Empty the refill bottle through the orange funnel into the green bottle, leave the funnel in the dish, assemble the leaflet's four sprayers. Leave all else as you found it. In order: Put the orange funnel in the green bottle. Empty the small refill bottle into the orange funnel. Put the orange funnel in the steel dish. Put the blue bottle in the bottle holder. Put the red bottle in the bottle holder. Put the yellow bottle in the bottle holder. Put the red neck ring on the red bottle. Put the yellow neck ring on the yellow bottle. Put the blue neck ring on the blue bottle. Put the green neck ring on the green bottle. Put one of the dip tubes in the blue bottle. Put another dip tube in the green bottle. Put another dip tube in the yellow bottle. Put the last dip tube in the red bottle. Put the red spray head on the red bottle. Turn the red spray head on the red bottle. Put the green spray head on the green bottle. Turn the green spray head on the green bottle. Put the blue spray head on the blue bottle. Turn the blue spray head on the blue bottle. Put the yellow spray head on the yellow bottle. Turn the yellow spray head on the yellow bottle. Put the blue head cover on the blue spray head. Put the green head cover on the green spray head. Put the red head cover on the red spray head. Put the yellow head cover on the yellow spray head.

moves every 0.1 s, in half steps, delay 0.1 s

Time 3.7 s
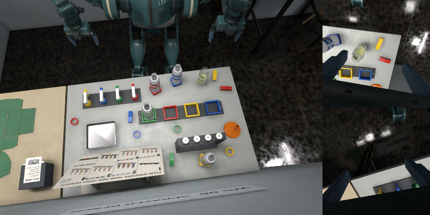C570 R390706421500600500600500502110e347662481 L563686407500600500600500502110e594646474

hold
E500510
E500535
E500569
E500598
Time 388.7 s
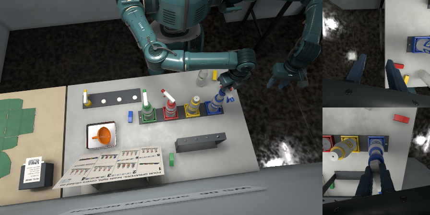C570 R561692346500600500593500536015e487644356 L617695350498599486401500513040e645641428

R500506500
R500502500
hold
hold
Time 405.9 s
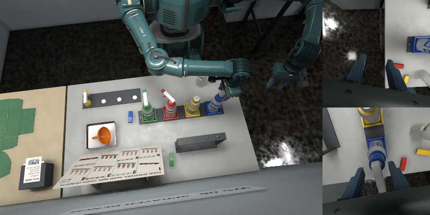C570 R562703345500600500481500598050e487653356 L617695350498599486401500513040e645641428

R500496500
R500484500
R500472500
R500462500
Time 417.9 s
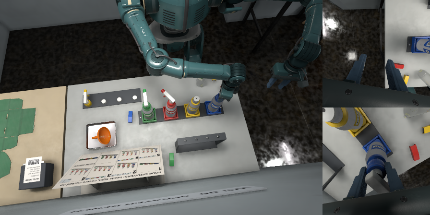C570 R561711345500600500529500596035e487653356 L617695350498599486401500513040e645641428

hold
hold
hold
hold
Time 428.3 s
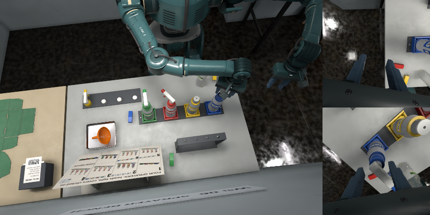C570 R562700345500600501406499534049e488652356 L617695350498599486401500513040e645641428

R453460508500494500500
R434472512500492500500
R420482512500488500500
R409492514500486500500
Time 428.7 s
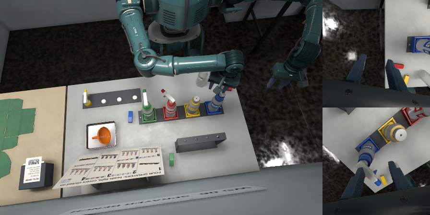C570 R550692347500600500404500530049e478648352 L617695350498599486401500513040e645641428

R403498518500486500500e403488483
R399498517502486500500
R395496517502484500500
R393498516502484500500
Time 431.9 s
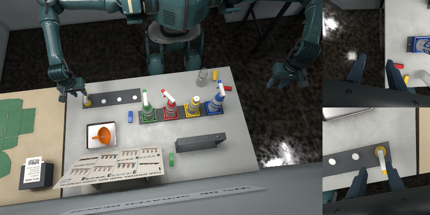C570 R387721352500600500401500486034e378643424 L617695350498599486401500513040e645642428

R490558503
R496550501
R498540502
R500528500
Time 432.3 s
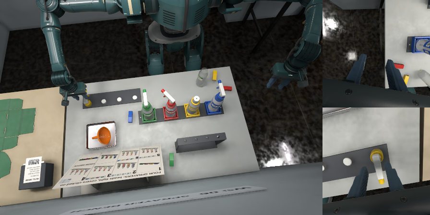C570 R385732353501600500401501486034e378644420 L617695350498599486401500513040e645642428

R498516500
R498508500
hold
hold
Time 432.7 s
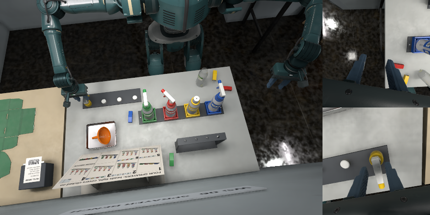C570 R385736353500600500401500486034e378645419 L617695350498599486401500513040e645642428

hold
hold
hold
hold
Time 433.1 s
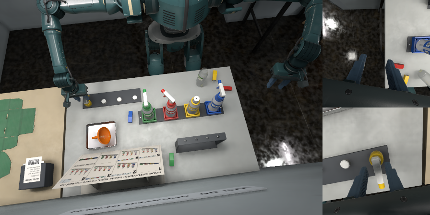C570 R385736353500600500401500486034e378645419 L617695350498599486401500513040e645642428

hold
hold
hold
hold
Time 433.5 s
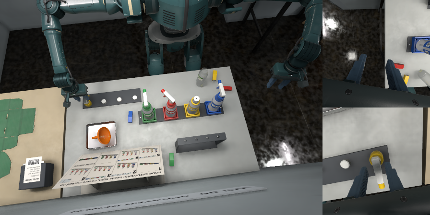C570 R385736353500600500401500486034e378645419 L617695350498599486401500513040e645642428

hold
hold
hold
hold
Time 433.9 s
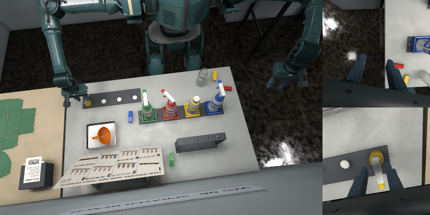C570 R385736353500600500401500486034e378645419 L617695350498599486401500513040e645642428

hold
hold
hold
hold
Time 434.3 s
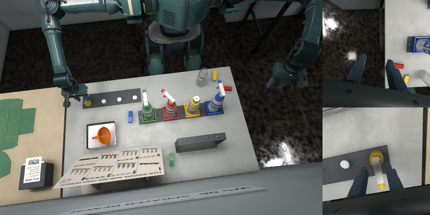C570 R385736353500600500401500486034e378645419 L617695350498599486401500513040e645642428

hold
hold
hold
hold
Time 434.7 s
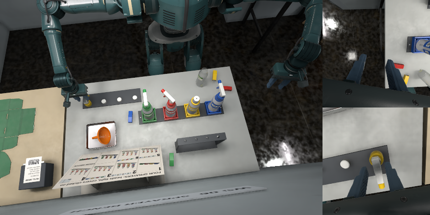C570 R385736353500600500401500486034e378645419 L617695350498599486401500513040e645642428

hold
hold
hold
hold
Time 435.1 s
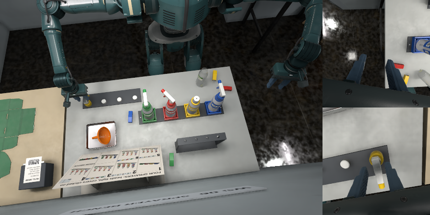C570 R385736353500600500401500486034e378645419 L617695350498599486401500513040e645642428

hold
hold
hold
hold
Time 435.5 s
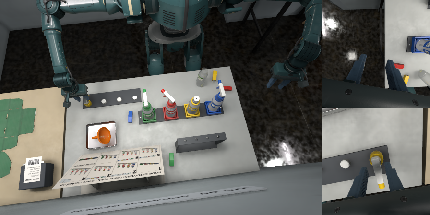C570 R385736353500600500401500486034e378645419 L617695350498599486401500513040e645642428

hold
R500502500
R500506500
R500510502500502500500
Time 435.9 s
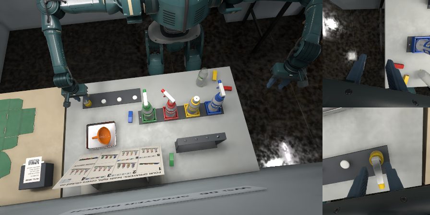C570 R385736353500600500401500486034e378645419 L617695350498599486401500513040e645642428

R500510502
R500510502500500502503
R500510502
R502510500500500500495
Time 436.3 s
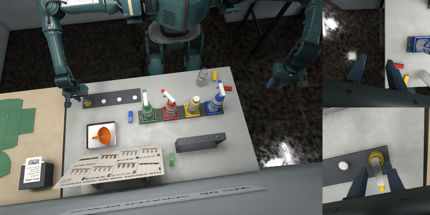C570 R385738353500600500401500487037e378646418 L617695350498599486401500513040e645642428

R502510500
R500512500500502500496
R500512500
R500510502
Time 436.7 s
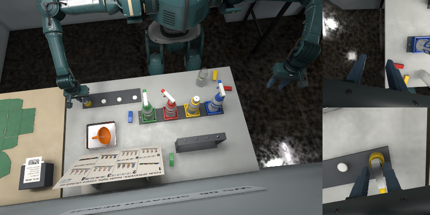C570 R385740353500600500401500488029e378646417 L617695350498599486401500513040e645642428

R498508502
R498508500
R500506498
R502504500
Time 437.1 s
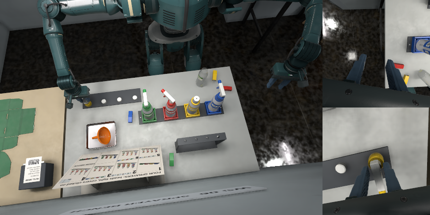C570 R385742353500600500401500488029e378647416 L617695350498599486401500513040e645642428

hold
R500502500
hold
hold
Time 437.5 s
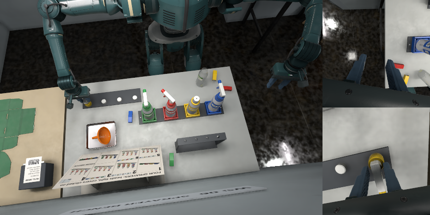C570 R385743353500600500401500488029e378647416 L617695350498599486401500513040e645642428

hold
hold
hold
hold
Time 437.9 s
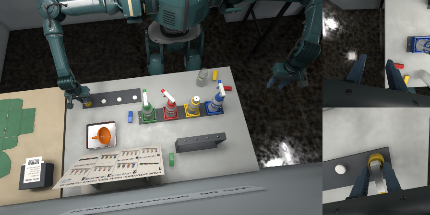C570 R385743353500600500401500488029e378647416 L617695350498599486401500513040e645642428

hold
hold
hold
hold
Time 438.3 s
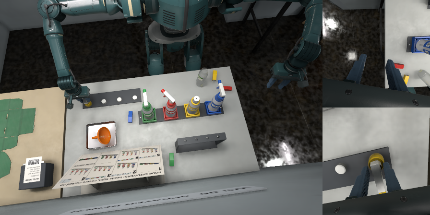C570 R385743353500600500401500488029e378647416 L617695350498599486401500513040e645642428

hold
hold
hold
R500500500500500500491
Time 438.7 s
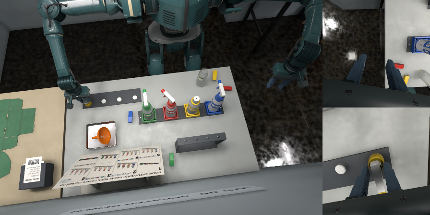C570 R385743353500600500401500488029e378647416 L617695350498599486401500513040e645642428

hold
hold
R500500500500500500491
hold
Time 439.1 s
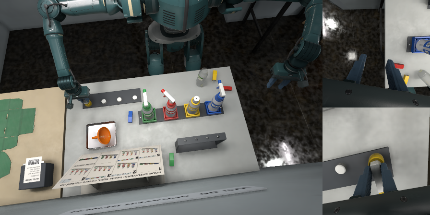C570 R385743353500600500401500488016e378647416 L617695350498599486401500513040e645642428

R500500500500500500493
hold
R500500500500500500493
hold
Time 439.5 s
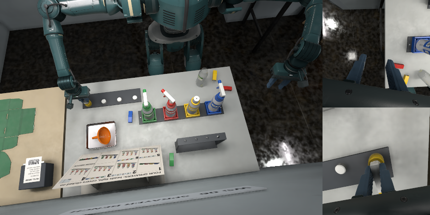C570 R385743353500600500401500488015e378647416 L617695350498599486401500513040e645642428

hold
hold
hold
hold
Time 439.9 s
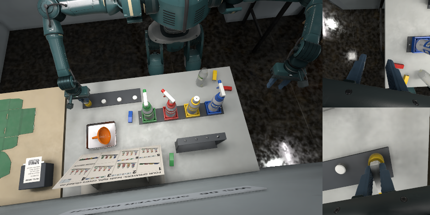C570 R385743353500600500401500488015e378647416 L617695350498599486401500513040e645642428

hold
hold
hold
hold
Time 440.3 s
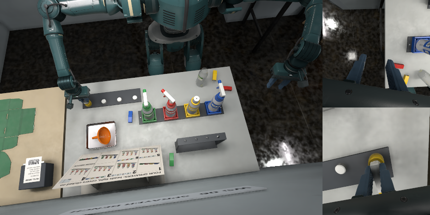C570 R385743353500600500401500488015e378647416 L617695350498599486401500513040e645642428

hold
hold
hold
hold
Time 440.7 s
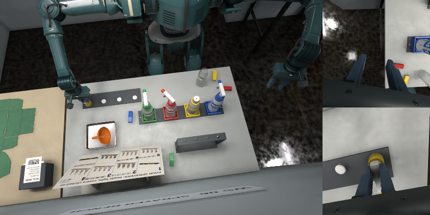C570 R385743353500600500401500488015e378647416 L617695350498599486401500513040e645642428

hold
hold
hold
hold
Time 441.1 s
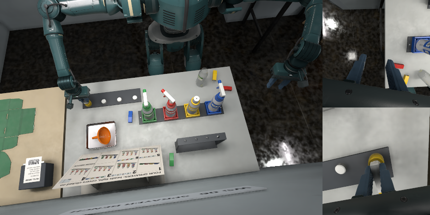C570 R385743353500600500401500488015e378647416 L617695350498599486401500513040e645642428

hold
hold
hold
hold
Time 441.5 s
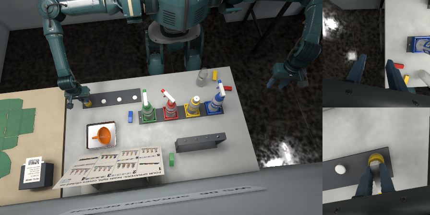C570 R385743353500600500401500488015e378647416 L617695350498599486401500513040e645642428

hold
hold
hold
hold
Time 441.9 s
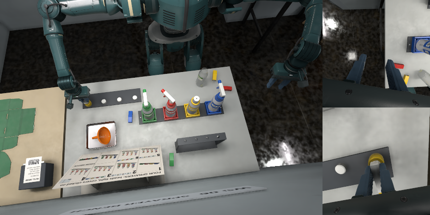C570 R385743353500600500401500488015e378647416 L617695350498599486401500513040e645642428

hold
hold
hold
R500498500
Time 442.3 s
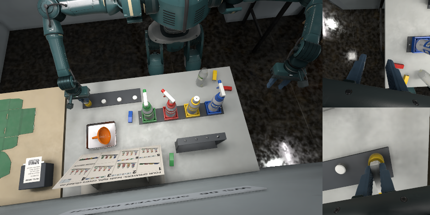C570 R385743353500600500401500488015e378647416 L617695350498599486401500513040e645642428

R500494500
R500490500
R500486500
R500476500
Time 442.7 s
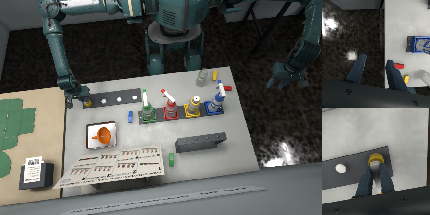C570 R385741353500600500401500488015e378647416 L617695350498599486401500513040e645642428

R500464500
R500454502500498500500
R504448501500496500500
R510442499500490500500
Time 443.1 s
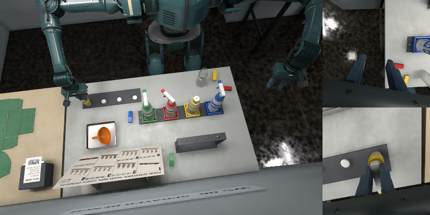C570 R385733353500600500401500487015e378645420 L617695350498599486401500513040e645642428

R519438496500482500500
R529434498500472500500e498498518
R539430497500462500500
R547430496500454500500
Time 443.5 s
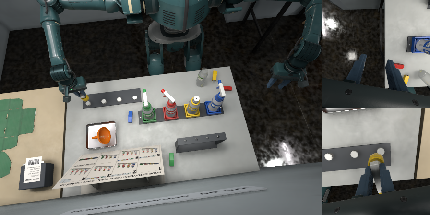C570 R390720353499600499404499471015e378643424 L617695350498599486401500513040e645641428

R553430495502450498500
R557432493502446498500
R559436494500446500500
R563440494500446500500
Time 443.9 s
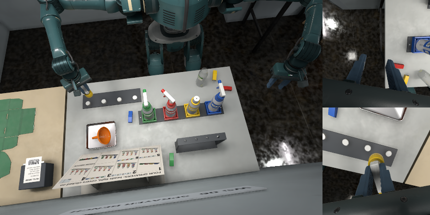C570 R401705352500600500422500438015e378643424 L617695350498599486401500513040e645641428

R569446495500446500500
R573456497500446500500
R577462500500448500500
R583466501502448500500
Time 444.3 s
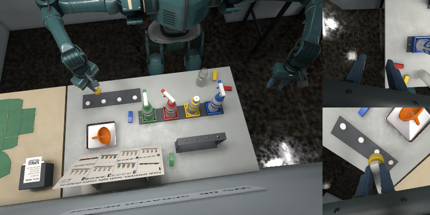C570 R415694351500600499452499412015e378644418 L617695350498599486401500513040e645641428

R587468499502446500500
R589470497500446498500
R587470495500446498500e522504426
R587472497500446500500
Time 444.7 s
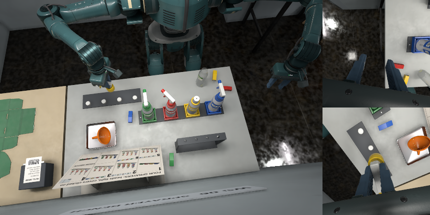C570 R434687351500600499490499401015e381647405 L617695350498599486401500513040e645641428

R587476495500448500500
R588482493500448500500e539500418
R588488493500446500500
R590494493500446500500
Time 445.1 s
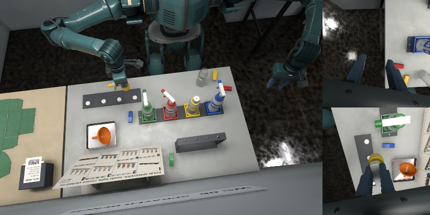C570 R452682350500600499529500404015e388647388 L617695350498599486401500513040e645641428

R591502496500448498500
R592504494500448498500
R592502494500446500500e565484434
R594500494500446500500
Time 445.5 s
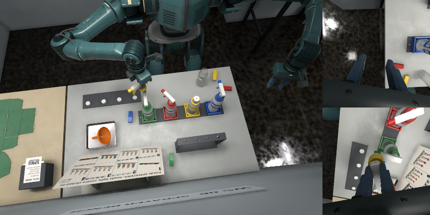C570 R471683349500600500563500423015e400648371 L617695350498599486401500513040e645641428

R594500494500446500500e574482445 Le500500500
R592502492500446498500e577476451
R590500489500448498500
R590500491500448500500
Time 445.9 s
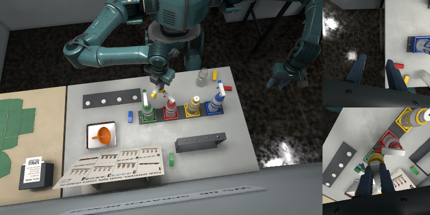C570 R491683347500600500589500454015e417643359 L617695350498599486401500513040e645641428

R592502494498446500500e583494466
R592502492498446498500
R590504489500448498500
R586510487500448500500
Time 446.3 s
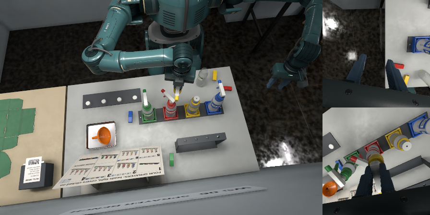C570 R511683345500600500600500491015e435642352 L618695350498599486401500513040e645642428

R582520486498448500500
R572524489498456500500
R558526489500464498500
R539528491500474498500
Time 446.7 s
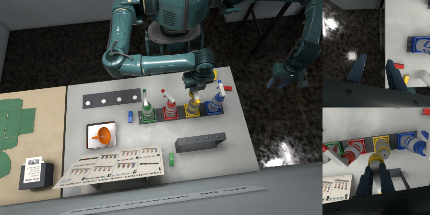C570 R527687342500600500597500526015e452643349 L618695350498599486401500513040e645642428

R525526493500482500500
R512522498
R504518501
R500512502
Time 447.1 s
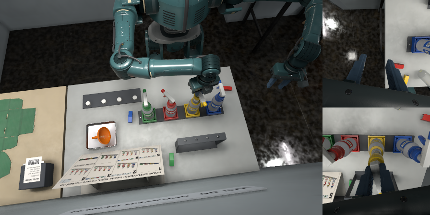C570 R532692341500600500593500536015e458646349 L617695350498599486401500513040e645642428

R500506500
R500504500
hold
hold
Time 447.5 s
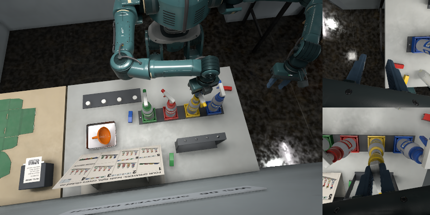C570 R532694341500600500593500536015e458647349 L617695350498599486401500513040e645642428

hold
hold
hold
hold
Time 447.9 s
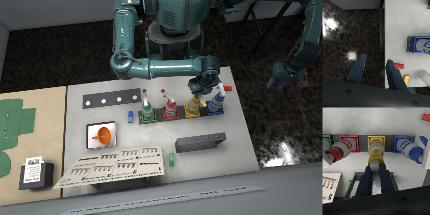C570 R532694341500600500593500536015e458647349 L617695350498599486401500513040e645642428

hold
hold
hold
hold
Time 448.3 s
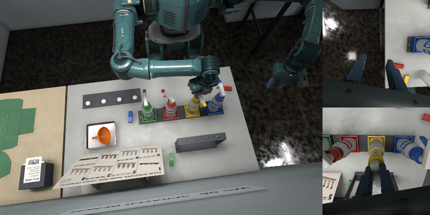C570 R532694341500600500593500536015e458647349 L617695350498599486401500513040e645642428

hold
hold
hold
hold
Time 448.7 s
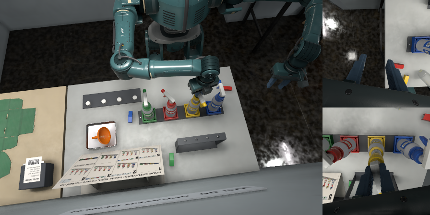C570 R532694341500600500593500536015e458647349 L617695350498599486401500513040e645642428

hold
hold
hold
hold
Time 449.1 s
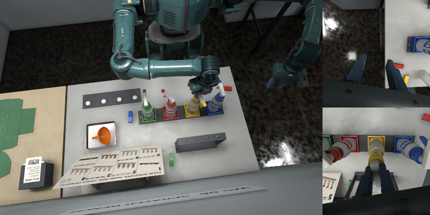C570 R532694341500600500593500536015e458647349 L617695350498599486401500513040e645642428

hold
hold
hold
hold
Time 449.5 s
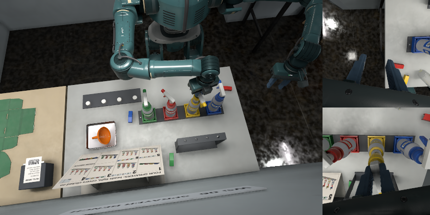C570 R532694341500600500593500536015e458647349 L617695350498599486401500513040e645642428

hold
hold
hold
hold
